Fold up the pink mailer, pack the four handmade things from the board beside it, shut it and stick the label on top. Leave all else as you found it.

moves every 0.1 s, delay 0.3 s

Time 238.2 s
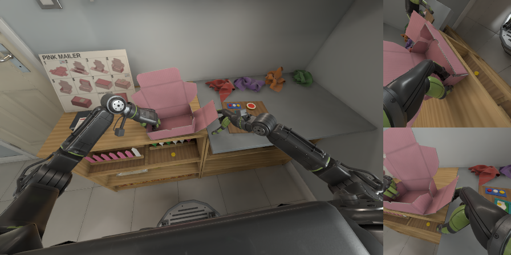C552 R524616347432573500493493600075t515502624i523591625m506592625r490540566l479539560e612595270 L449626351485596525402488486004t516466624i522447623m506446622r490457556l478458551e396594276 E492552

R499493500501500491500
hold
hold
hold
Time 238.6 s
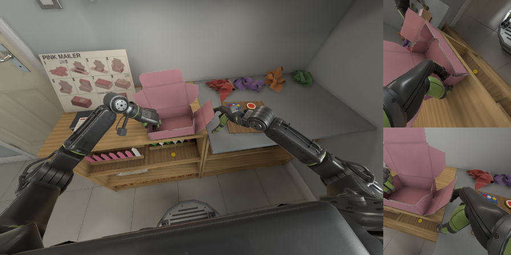C552 R524613347446584502492493599075t515502624i524592625m506592625r490540566l479539560e610595276 L449626351480595525402484486004t516466624i522447623m506446623r490457556l478458551e397594277 E492552

hold
R499499499i500501501
R498499499 L500505498
hold
Ri500499500 Lt503470487i499508497
hold
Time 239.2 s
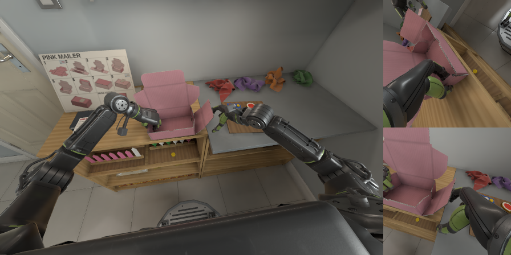C552 R524612347449586503492492599076t515502624i524592625m506592625r490540566l479539560e609595277 L450626351480595525402483486004t516465624i522446623m506446623r490457556l478458551e397594277 E492552

Ri500499500
R496499498501501499500i500499500
R486497497504505498500
R477495496507509497500
R473494496509510497500
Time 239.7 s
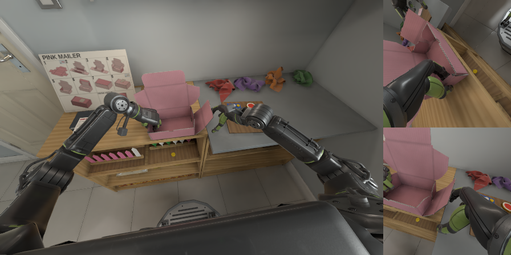C552 R523612347449586503492492599076t515502624i523592626m506592625r490540566l479539560e609595277 L450626350480595525403483486004t516465624i522446624m506446623r490457556l478458551e397594277 E492552

R474496497511509497500
R479501498514507498500i501500499
R482506499516505497500i501501499
R484507499516506496500e480519491
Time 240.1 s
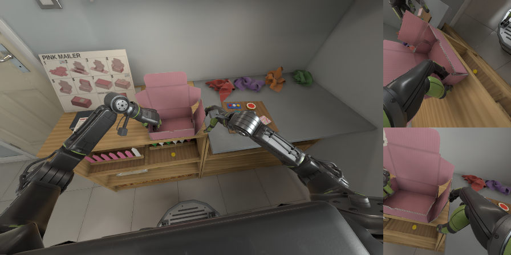C552 R514611346454587518504481598075t515502624i523591626m506592625r490540566l479539560e600603280 L450626350480595525403483486004t515465624i523446624m506445623r490457556l478458551e397594277 E492552

R484505499514508495500i501502500
R484504499512511495500
R486502499509511495500i501501500
R492501498505507497500
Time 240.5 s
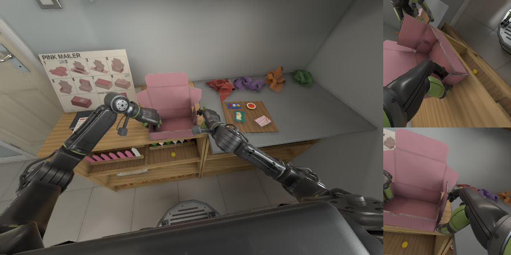C552 R506613347463582544513457589075t515502624i524591625m506592625r490540566l479539560e587614277 L450626350480595525403483486004t515464624i523446624m506445623r490457556l478458551e397594278 E492552

R498500499
hold
hold
hold
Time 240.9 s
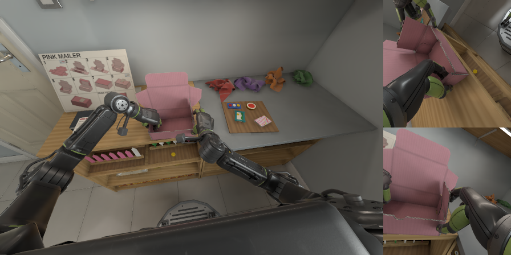C552 R503614347472579555520449584076t515502624i524593625m506592625r490540566l479539560e578618276 L450626350480595525402483486004t515464624i523445624m506445623r490457556l478458551e397594278 E492552

Ri500499501
R500499500
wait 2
R498499501501493497500
R496500501502486494500
R492500500500484491500
R488500500498486489500
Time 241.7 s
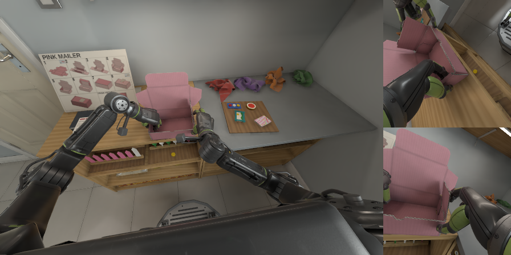C552 R503614347471579555520449584075t515502624i524592626m506592625r490540566l479539560e578618276 L450626350480595525402483486004t515464624i523445624m506445623r490457556l478458551e397594278 E492552

R485502501495488488500
R484504502492491487500i503498499
R486504503489493486500e484487529
R488504503488495486500i502498500e481487528
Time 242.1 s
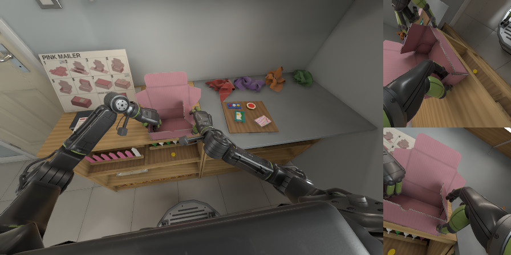C552 R499614348472583548494449586076t515502624i522593626m506592625r490540566l479539560e583612283 L450626350480595525403483485004t515464624i523445624m506445623r490457556l478458551e397594277 E492552

R491504503487498487500e477488525
R493505503486501488500
R496505503487505492500i499500500
R498505503487508497500i499501500m501499501
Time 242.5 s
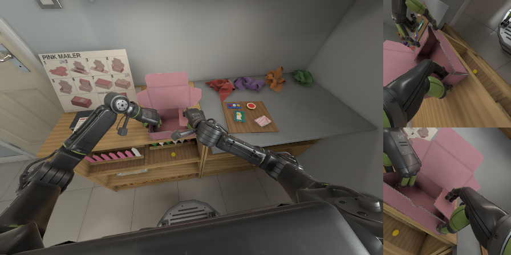C552 R495616348484593534478464591075t515501624i525591625m506592625r490540566l479539560e577609292 L450626350480595525403483486004t515464624i523445624m506445623r490457556l478458551e397594277 E492552

R500505503487511501500i499501500
R502505503488513503500
R509505502491512506500
R516505501495510509500m499498501
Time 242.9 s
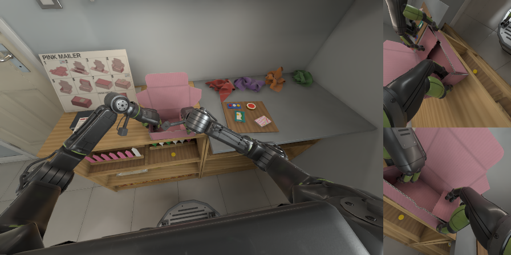C552 R493618349496599513483487598075t515501624i524591625m507593625r490540566l479539560e565606300 L450626351480595525402483486004t515464624i523445624m506445623r490457556l478458551e397594278 E492552

R514504501498507507500
Rm497496500
hold
Rm496497499
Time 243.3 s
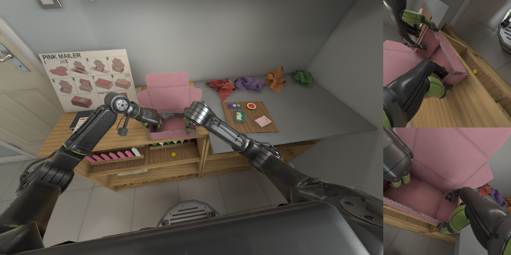C552 R496620349488599503498496600076t515502624i524591625m509594626r490540566l479539560e566608297 L450626350480595525402483486004t515464624i523445624m506445623r490457556l478458551e398594277 E492552

hold
R504503500 L499505499499500499500
R504506501 L498505499500500498500
R503508501500502498500m497498500 L498505498500500497500
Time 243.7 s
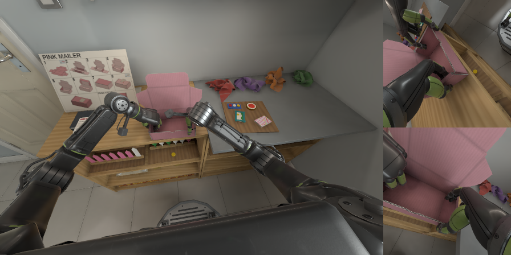C552 R496620349487599503499497600075t515502624i524591625m508592625r490540566l479539560e566608297 L450626350480595525402483486004t515464624i523445624m507445623r490457556l478458551e398594277 E492552

R504508500500502495500m497498501 L498504498500500496500
R505507500500503492500 L497504498499500496500
R506508501500503490500m496499501 L497504498499501496500t503474487i499510496m499510496
R507508501500503491500 L497504498500501496500
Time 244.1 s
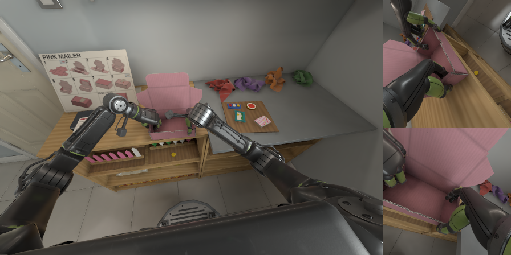C552 R496621350488599504499496600075t515502624i524591625m507591624r490540566l479539560e566608297 L450626350484595526402487486004t515463624i523445624m507444624r490457556l478458551e397594276 E492552

R508507501500503492500m495500501 L497504498500500497500
R509507502500503492500 Lt503476488m498512494
R509508502500503492500m495501501 L497504499499500500500
R509508501m494502501
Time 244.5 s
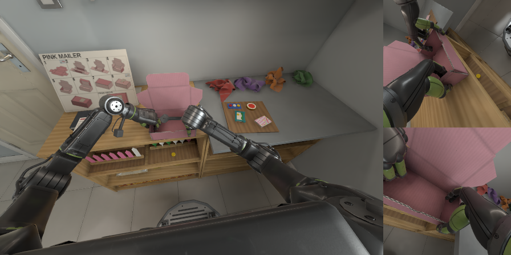C552 R496623349499600505498495600074t515502624i524591625m508590625r490540566l479539560e563607298 L450626350491596526401495486004t515461623i524443625m507443624r490457556l478458551e396595274 E492552

R509508501499504497500m494502502 L496504499t504477489i498513495m500512495
R509509501499504497500t501501501m493502502
R509510501m493502502r500500499
hold
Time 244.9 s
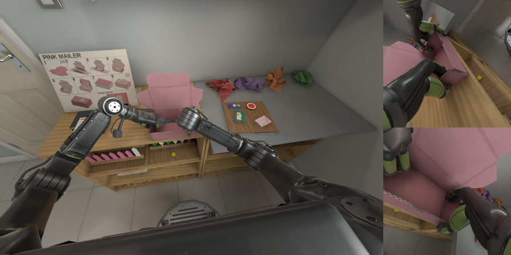C552 R496624350508599507497493600074t515501624i524591625m508590625r490540566l479539560e561606300 L450626350494596526401498487004t515461622i524442625m504442624r490457556l478458551e396596274 E492552

Rt500501500m492503501r499499499
hold
Rm491504501
hold
R510504501
R510499501497504501500m491504501 Lt504478490i496513495
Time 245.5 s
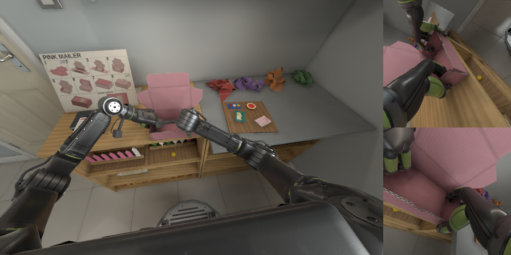C552 R496624350510599508497492600074t515502625i524591625m508590625r490540566l478539560e561606300 L450626350494596527401497487004t515461622i525442625m504442625r490457556l478458551e396596274 E492552

R510497502
R510497503m491503500e504498502
R509497503500504501500m492503500r501500500e504497502 Li497514494m501513494
R509496503
hold
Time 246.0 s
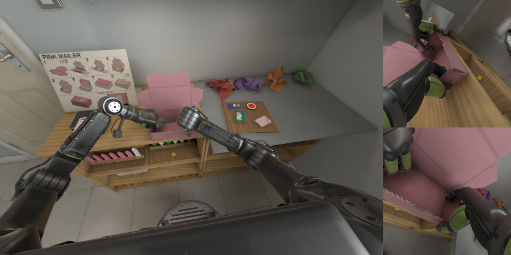C552 R496623349508600505496495600075t515502625i524591625m506592626r489540566l478539560e561606300 L450626350494596526401498487004t515461622i524442625m504442625r490457556l478458551e396596273 E492552

Rm493503499 Li497515494m499514493
Rm494503499
L495504499499499502500
hold
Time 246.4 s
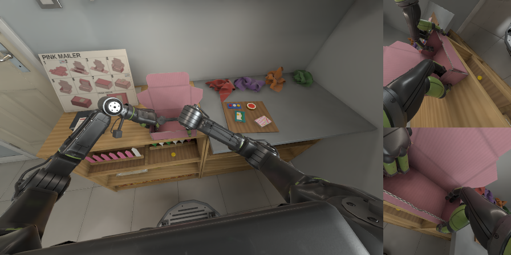C552 R497623349507600504496496600075t515502625i524591625m505592626r490540566l478539560e562605300 L450626350494596527401498487004t515460622i524442625m506441625r490457556l478458551e396596273 E492552

hold
R509500502502504498500r499501500 L494505499
R510500502502503496500m495503499 L493506499t504479491
R510500502501502495500
R509501502501502496500m495502499 L492507498
hold
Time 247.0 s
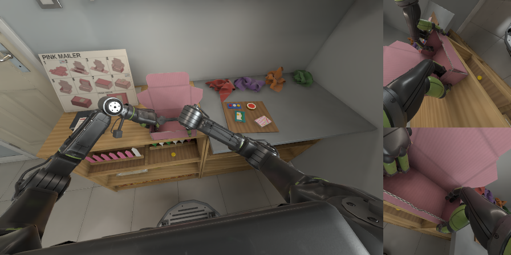C552 R497623349507600505497495600075t515502625i524591625m505592626r490540566l479539560e562605300 L450626350494596526401497487004t515461622i524442625m505441624r490457556l478458551e396596273 E492552

R508500503501503498500m494501500 Lt504477489m501513494
R508499503r500500501
Rm493500500
Rr501500501
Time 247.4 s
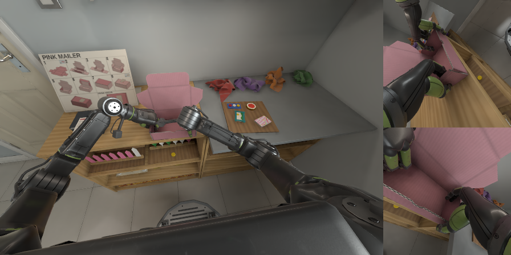C552 R497623348511599505494495600075t515502625i524591625m507593625r490541566l478539560e562605301 L450626350494596527401498487004t515460623i524442625m505441625r490457556l478458551e395596273 E492552

hold
hold
Rm493500500
Rr500500499 L492508498
Rm493500501
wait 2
Rm493500500
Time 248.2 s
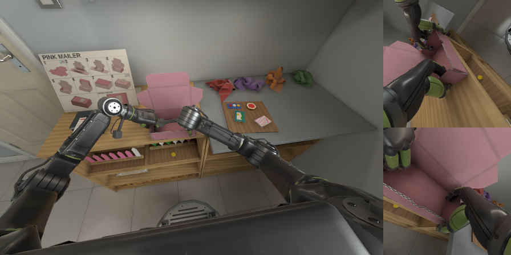C552 R497623349512599505493495600075t515502625i524591625m507592625r491540566l479539560e562605301 L450626350494596527401498487004t515460622i524442625m507441625r490457556l478458551e395596273 E492552

hold
Rm492499500
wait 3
Rm493500499
hold
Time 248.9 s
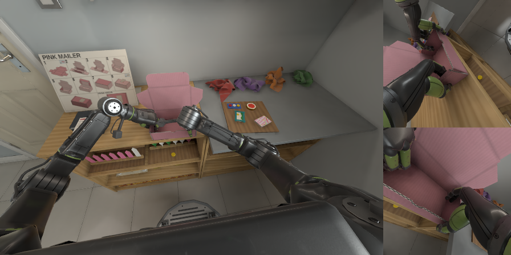C552 R497623349512599505493495600074t515502625i524591625m506592626r491540566l479539560e562605301 L450626350494596527401498487004t515460622i524442625m507441625r490457556l478458551e395596273 E492552

hold
R509500503501505498500
R510500503r499500500
R510499502501504498500
Rm494500500
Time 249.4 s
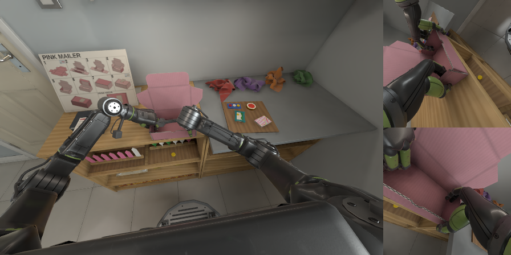C552 R497623349512599505493495600075t515502625i524591625m506592625r491540566l479539560e562605301 L450626350494596527401498487004t515460622i524442625m507441625r490457556l478458551e395596273 E492552

R508500503
R508500503m494500501
hold
hold
